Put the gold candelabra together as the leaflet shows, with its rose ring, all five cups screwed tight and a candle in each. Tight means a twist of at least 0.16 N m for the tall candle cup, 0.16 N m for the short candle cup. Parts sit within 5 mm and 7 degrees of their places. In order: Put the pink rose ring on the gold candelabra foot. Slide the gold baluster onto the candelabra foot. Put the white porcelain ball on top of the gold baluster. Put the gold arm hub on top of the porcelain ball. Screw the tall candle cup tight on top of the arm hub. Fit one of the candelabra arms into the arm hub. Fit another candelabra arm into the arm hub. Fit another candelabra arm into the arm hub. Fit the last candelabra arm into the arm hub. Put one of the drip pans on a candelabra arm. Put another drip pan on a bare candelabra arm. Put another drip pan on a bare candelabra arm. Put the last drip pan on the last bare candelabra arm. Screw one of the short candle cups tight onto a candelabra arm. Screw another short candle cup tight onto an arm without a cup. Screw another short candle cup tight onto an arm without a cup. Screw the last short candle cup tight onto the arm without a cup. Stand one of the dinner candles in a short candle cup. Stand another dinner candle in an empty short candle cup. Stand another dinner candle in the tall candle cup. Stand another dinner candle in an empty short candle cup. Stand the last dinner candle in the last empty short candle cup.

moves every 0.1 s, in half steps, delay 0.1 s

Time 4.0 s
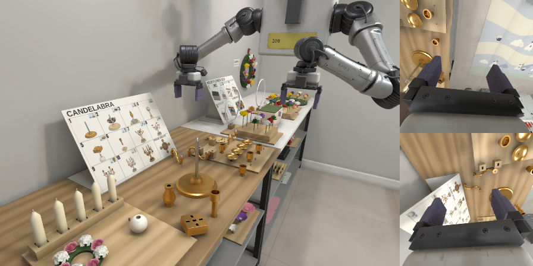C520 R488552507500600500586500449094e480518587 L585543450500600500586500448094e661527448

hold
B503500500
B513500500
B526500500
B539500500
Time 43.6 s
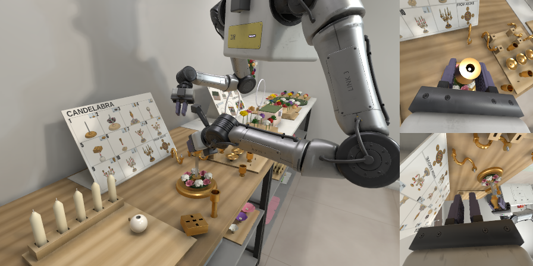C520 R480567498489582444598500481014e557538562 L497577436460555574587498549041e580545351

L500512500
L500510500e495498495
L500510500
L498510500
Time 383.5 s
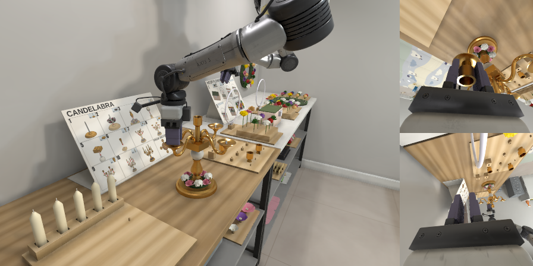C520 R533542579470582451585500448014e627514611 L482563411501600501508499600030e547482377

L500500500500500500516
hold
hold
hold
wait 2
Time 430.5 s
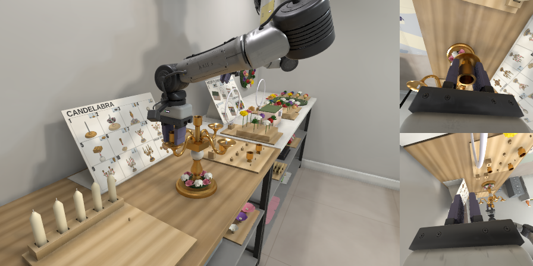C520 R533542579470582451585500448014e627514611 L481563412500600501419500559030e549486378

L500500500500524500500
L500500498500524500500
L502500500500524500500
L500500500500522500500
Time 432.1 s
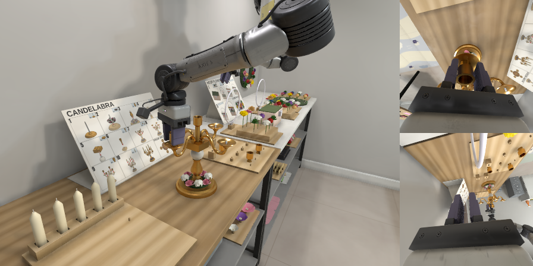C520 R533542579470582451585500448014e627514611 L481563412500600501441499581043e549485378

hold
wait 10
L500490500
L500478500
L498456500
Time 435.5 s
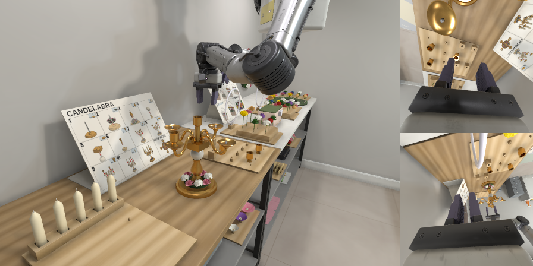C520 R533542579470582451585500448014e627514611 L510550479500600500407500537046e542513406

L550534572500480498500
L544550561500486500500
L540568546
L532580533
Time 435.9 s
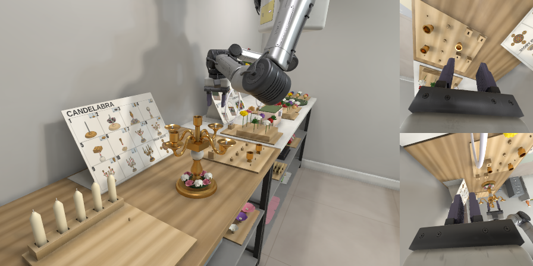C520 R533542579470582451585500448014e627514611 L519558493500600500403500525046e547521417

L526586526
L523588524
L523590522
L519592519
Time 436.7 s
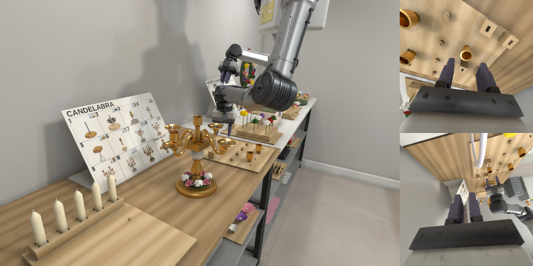C520 R533542579470582451585500448014e627514611 L528594501500600500403500525046e555528427

L500530500
L500514500
hold
hold
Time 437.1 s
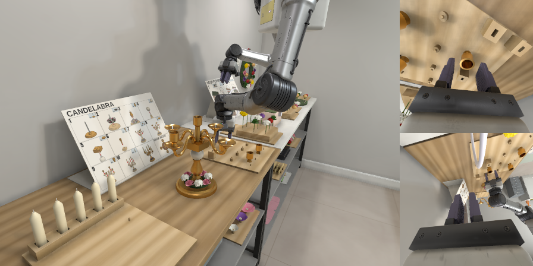C520 R533542579470582451585500448014e627514611 L528600501500600500403500525046e555529428

hold
hold
L500504502500498500503
L500510502
L498522502
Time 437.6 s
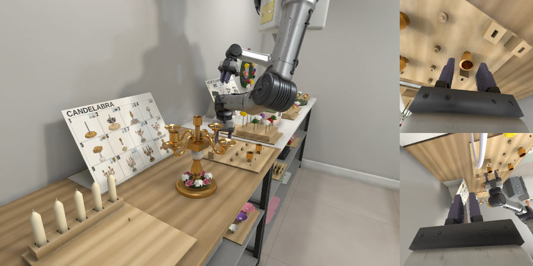C520 R533542579470582451585500448014e627514611 L527600501500600500403500524046e555529428

L498530500
L498536500500500500495
L500536502
L500528502
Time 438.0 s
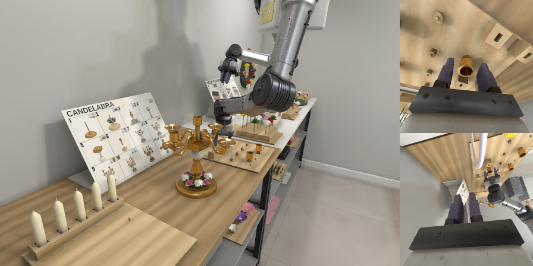C520 R533542579470582451585500448014e627514611 L527607501500600500403500524049e555530431

L500516500
hold
L500502500
hold
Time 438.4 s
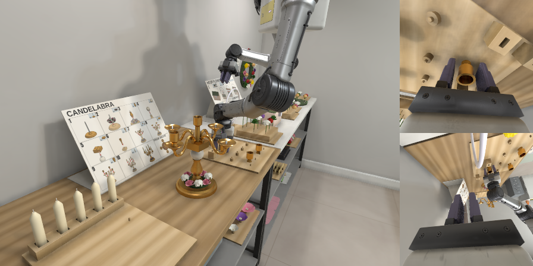C520 R533542579470582451585500448014e627514611 L527610501500600500403500524044e556530432

hold
hold
L500500500500500500492
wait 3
L500498500500500500492
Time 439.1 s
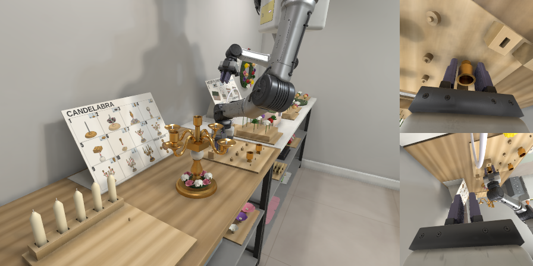C520 R533542579470582451585500448014e627514611 L527610501500600500403500524036e556530432

hold
L500500500500500500492
hold
hold
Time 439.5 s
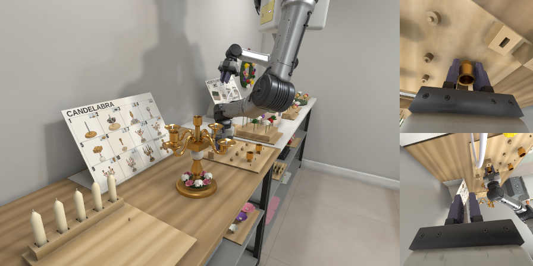C520 R533542579470582451585500448014e627514611 L527610501500600500403500524030e556530432

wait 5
L500490500
L500478500
L500458500
L498440500
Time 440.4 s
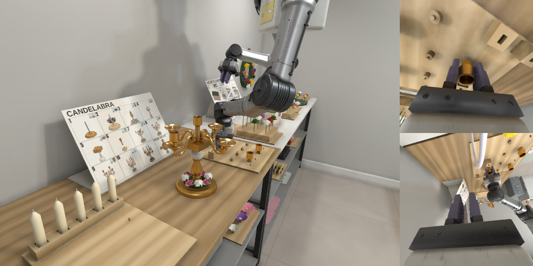C520 R533542579470582451585500448014e627514611 L527605501500600500403500524030e555529430

L496422497
L494412497
L489410494
L483410491
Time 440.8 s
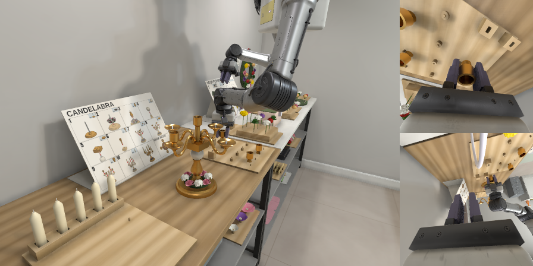C520 R533542579470582451585500448014e627514611 L526588501500600500403500524030e554527425

L476414484
L472414482
L471416480
L469418479
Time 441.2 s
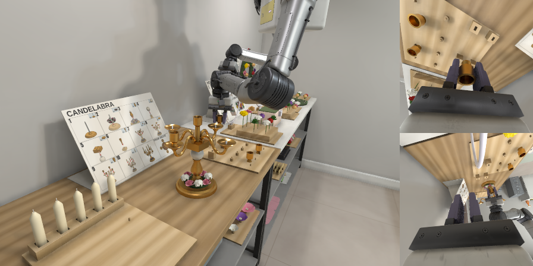C520 R533542579470582451585500448014e627514611 L521570497500600500403500524030e549524420

L465420475
L460424470
L452436459
L445450447
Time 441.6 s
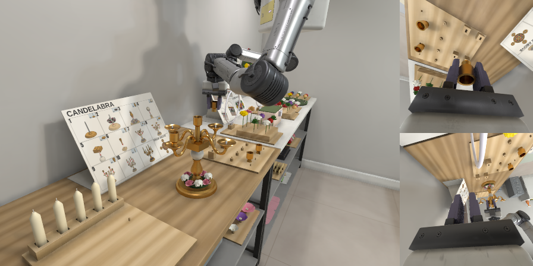C520 R533542579470582451585500448014e627514611 L513555491500600500403500524030e542519415

L440466439
L439478436
L437484434498500498500
L435482434
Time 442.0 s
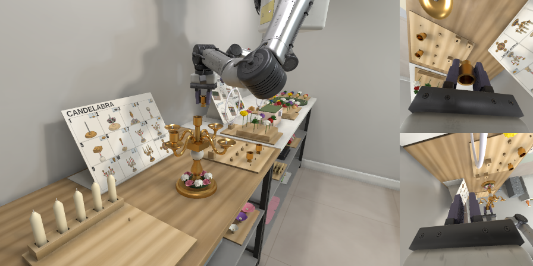C520 R533542579470582451585500448014e627514611 L501550478501600500403501525030e538511406

L435482434
L439486434e494470469
L439492432
L441502431498500500500
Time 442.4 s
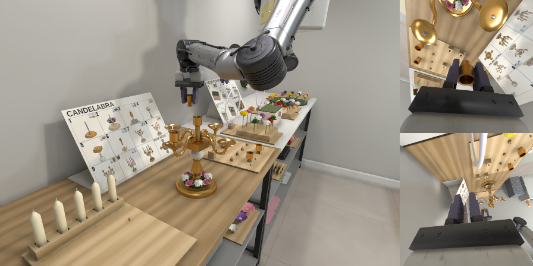C520 R533542579470582451585500448014e627513611 L488547464501600500403502525030e537505400

L443514431
L449526436
L462544454
L478554470
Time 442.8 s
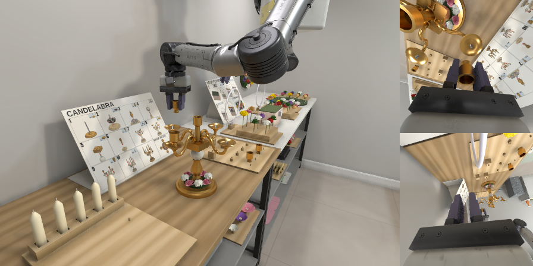C520 R533542578470582451585500448014e627513611 L477552452502600499403502524030e536501397

L492550487
L497532493
L498514498
hold
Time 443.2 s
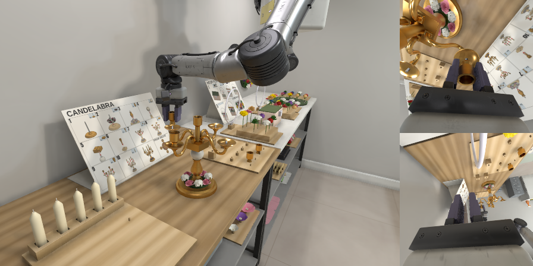C520 R533542579470582451585500448014e627513611 L476559450501600499403502525030e537503397

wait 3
L500500500
hold
L500502500
L500504502
L500506502
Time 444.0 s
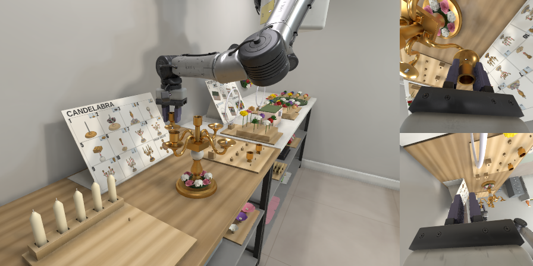C520 R533542579470582451585500448014e627513611 L476560450501600499403502525030e537503398

L500506500
L500506498
L500506498
L500506500
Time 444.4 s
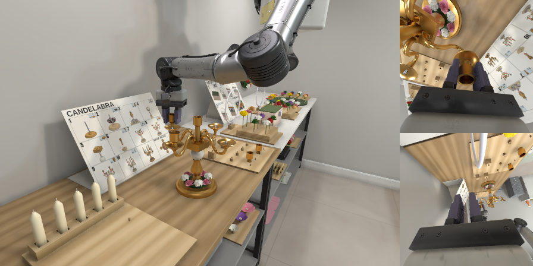C520 R533542579470582451585500448014e627513611 L476561450501600499403502525030e537503398

L500508500
L500508500
L500508500
L500506500
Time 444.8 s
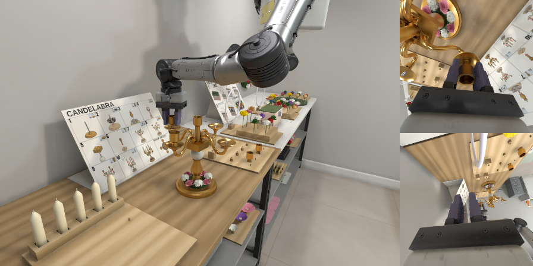C520 R533542579470582451585500448014e627513611 L476562450501600499403502524030e537504398

L502506500
L502506500
L500500500
hold
hold
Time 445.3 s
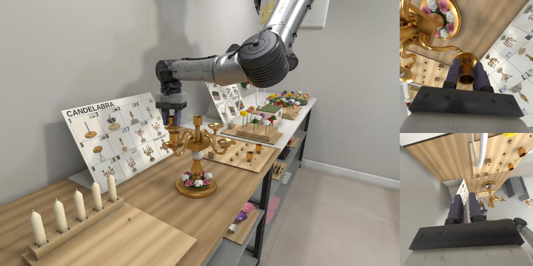C520 R533542579470582451585500448014e627513611 L476563450501600499403502525030e537504398

L502500500
hold
hold
L500500500500500498505
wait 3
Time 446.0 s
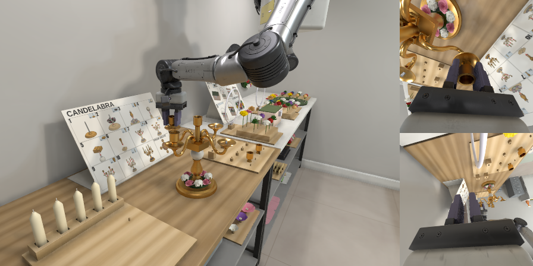C520 R533542579470582451585500448014e627513611 L476563450502600499403502525030e537504398

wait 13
L502500500498504500500
L502500500500516500500
L500500500500528498500
L500500498500532498500
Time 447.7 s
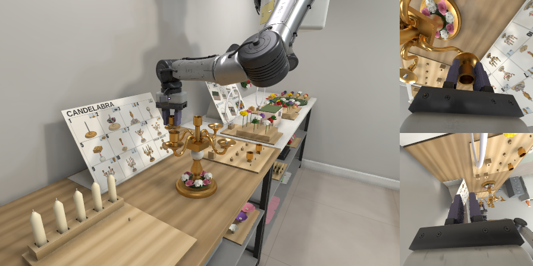C520 R533542579470582451585500448014e627513611 L476563450501600499406502534030e537503398

L500500500500534498500
L500500500500534498500
L500500500500532498500
L500500498500532498500
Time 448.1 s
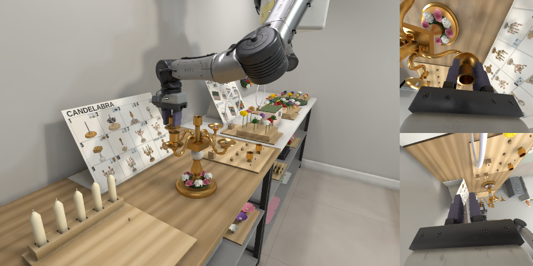C520 R533542579470582451585500448014e627513611 L476563450502600499417502555030e535501397

L500500498500532500500
L500500500500532498500
L502500500500532498500
L502500500500534498500
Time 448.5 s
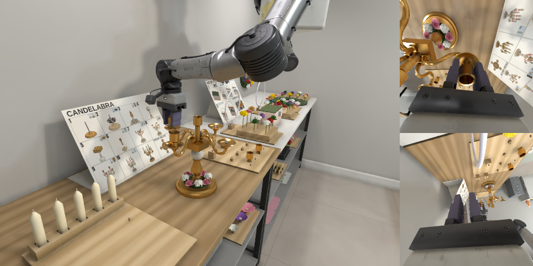C520 R533542579470582451585500448014e627513611 L476563450502600499431502573030e534500396

L502500500500534498500
L500500500500532498500
L500500498500532498500
L500500498500532500500
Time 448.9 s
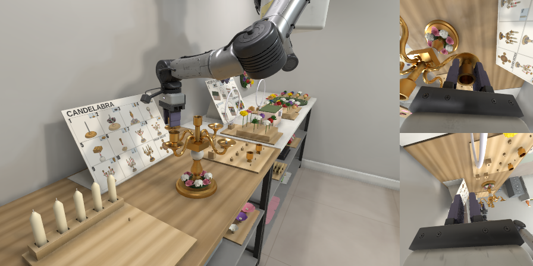C520 R533542579470582451585500448014e627513611 L476563450502600499450501587030e533498396

L500500498498532500500
L502500500498534498500
L502500500500528498500
L502500500500516498500
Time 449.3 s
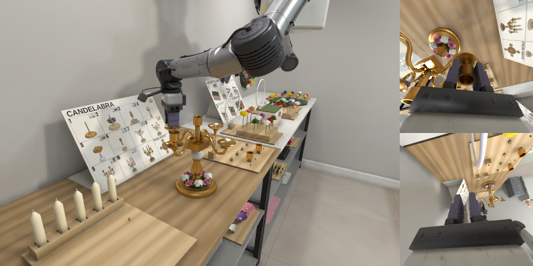C520 R533542579470582451585500448014e627513611 L476563450502600499471501596030e532497395

hold
L500500500498500500500
hold
hold
L500500500500510500500
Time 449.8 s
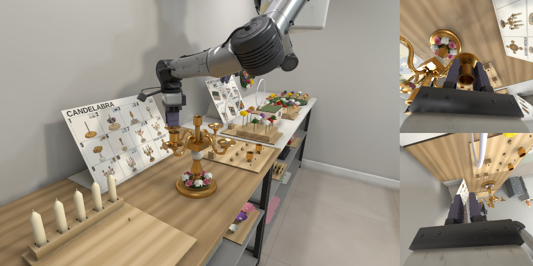C520 R533542579470582451585500448014e627513611 L476563450502600499473501596030e532497395

L500500500500534500500
L500500498500556498500
L500500498500564498500
L500500498500566498500
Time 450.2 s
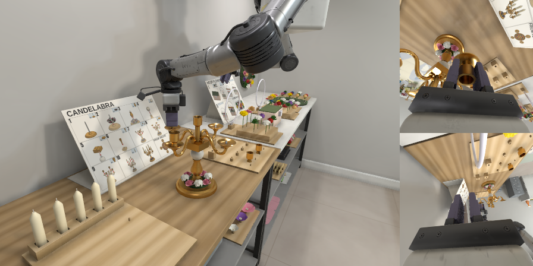C520 R533542579470582451585500448014e627513611 L476563450502600499505501600030e530495394

L502500500500566500500
L502500500500556500500
L502500500500532498500
hold
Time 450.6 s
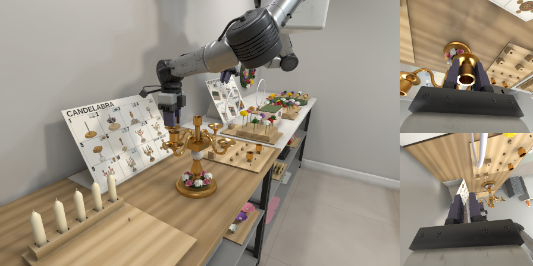C520 R533542579470582451585500448014e627513611 L476563450502600499541500591030e529492394

hold
L500500500500500500516
hold
hold
hold
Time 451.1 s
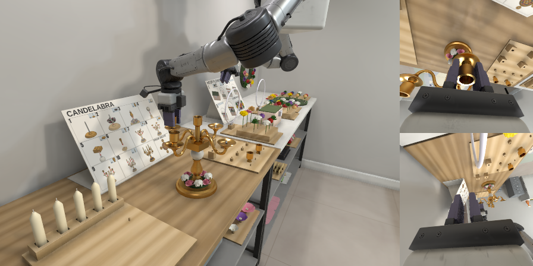C520 R533542579470582451585500448014e627513611 L476563450502600499542500591037e529492394

hold
hold
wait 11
L500500500500490500500
L500500500500466500500
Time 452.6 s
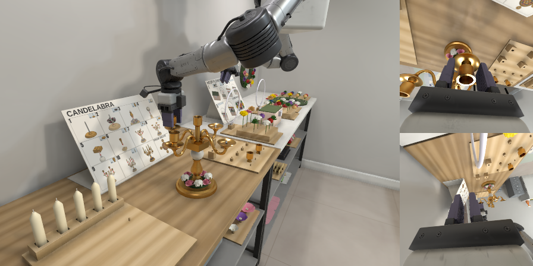C520 R533542579470582451585500448014e627513611 L476563450502600499541500591046e529492394

L500500500498446500500
L500500498498436502500
L500500498498434502500
L502500500500434500500
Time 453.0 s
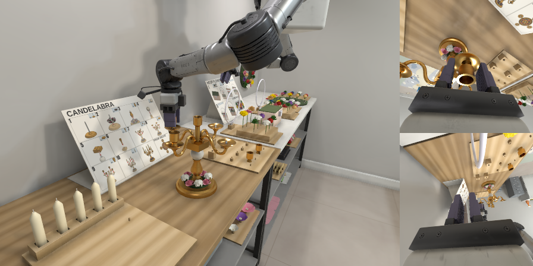C520 R533542579470582451585500448014e627513611 L476563450502600499505501600046e531495394

L500500502500434500500
L500500500498436502500
L500500498498436502500
L500500500498434502500
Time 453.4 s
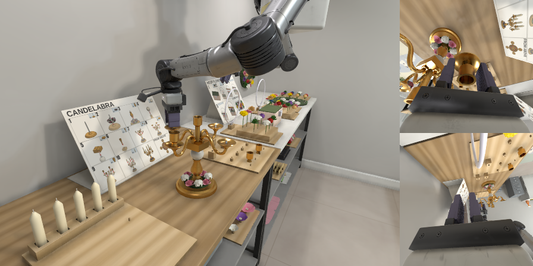C520 R533542579470582451585500448014e627513611 L476563450502600499459502591046e533497395

L500500500500434500500
L500500500500434500500
L500500500498436500500
L500500502498436502500
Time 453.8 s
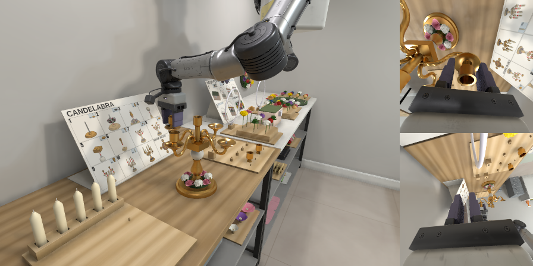C520 R533542579470582451585500448014e627513611 L476562450502600499422502563046e535500396

L500502502498434502500
L500500500498434502500
L500500500500434500500
L500500500500436500500
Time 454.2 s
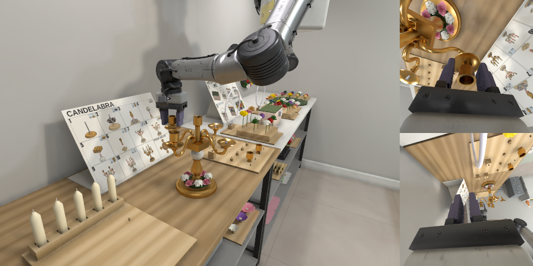C520 R533542579470582451585500448014e627513611 L476563450502600499402502522046e537504398

L500502500498436500500
L498500500498436502500
L500500500498434502500
L500500500498434502500
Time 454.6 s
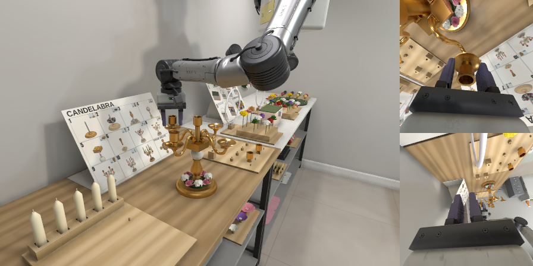C520 R533542579470582451585500448014e627513611 L476563450502600499403501476046e540507400

L500500502500434500500
L500500500500434500500
L500500500498434502500
L500500500498436502500
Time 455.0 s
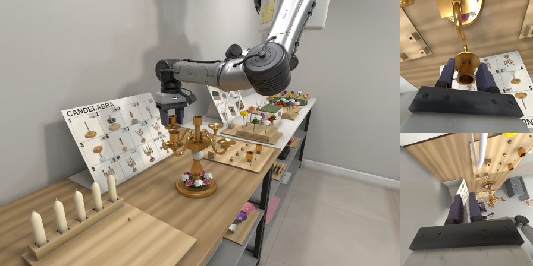C520 R533542579470582451585500448014e627513611 L476563450502600499425501434046e542511404

L498500500498436502500
L500500500500444500500
L500500500500468500500
hold
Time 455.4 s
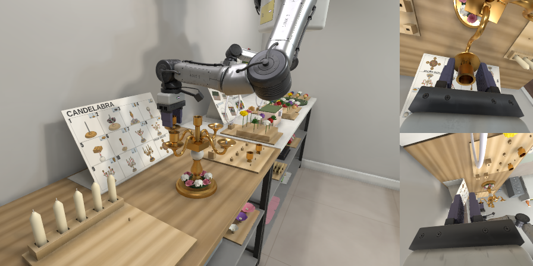C520 R533542579470582451585500448014e627513611 L476563450502600499458500409046e544514407

hold
hold
L502500500
hold
hold
hold
L500500500500500500496
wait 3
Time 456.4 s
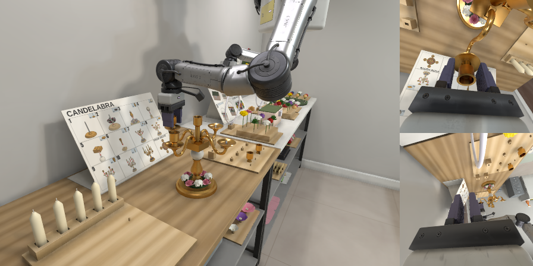C520 R533542579470582451585500448014e627513611 L476563450502600499458500409046e545514407

hold
L500500500500500500496
hold
L500500500500500500496
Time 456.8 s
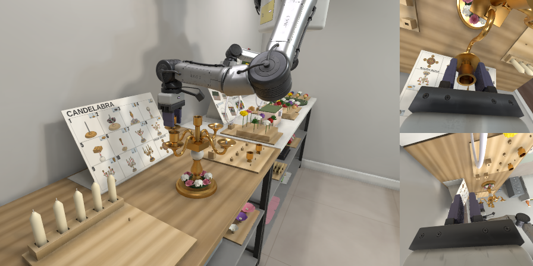C520 R533542579470582451585500448014e627513611 L476563450502600499458500409038e545514407

hold
L500500500500500500496
hold
L500500500500500500496
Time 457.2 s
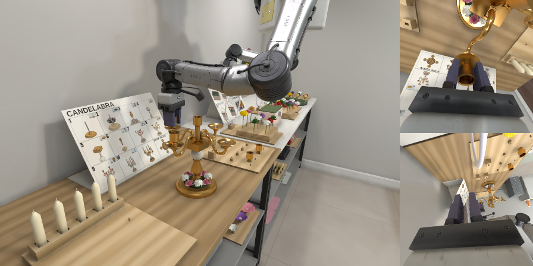C520 R533542579470582451585500448014e627513611 L476563450502600499458500409030e545514407

hold
L500500500500500500496
hold
L500500500500500500505
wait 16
L500500500500512500500
L500500500500542500500
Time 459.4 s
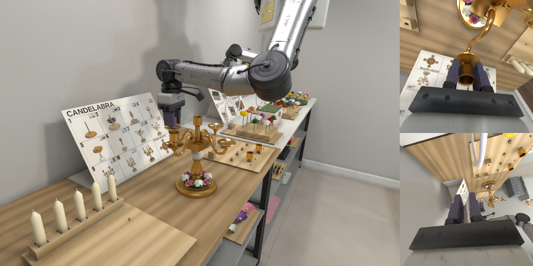C520 R533542579470582451585500448014e627513611 L476563450502600499456500410029e544514406

L500500500500570498500
L500500498502584498500
L500500498502584498500
L500500498502584498500
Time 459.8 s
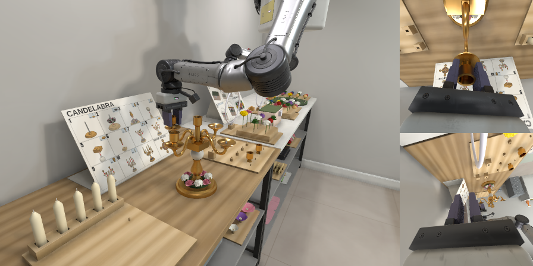C520 R533542579470582451585500448014e627513611 L476563450502600499416501445029e541509402

L500500500502584498500
L500500500502584500500
L500500500502584500500
L500500500502584498500
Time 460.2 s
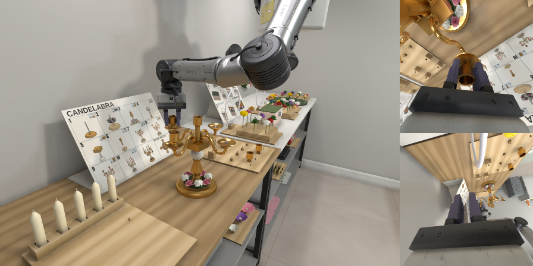C520 R533542579470582451585500448014e627513611 L476563450501600499400501502029e538504399

L500500500500584498500
L500500498500586498500
L500500498502586498500
L500500498500584498500
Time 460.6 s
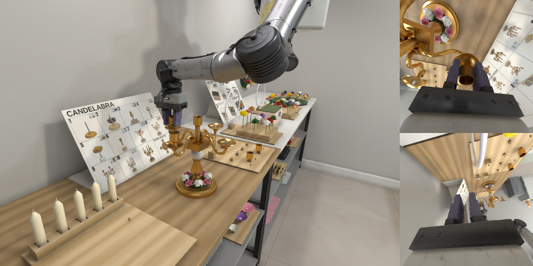C520 R533542579470582451585500448014e627513611 L476563450501600499419501558029e535500396

L502500500501584496500
L502500500501584496500
L502500498501584496500
L502498498500584498500
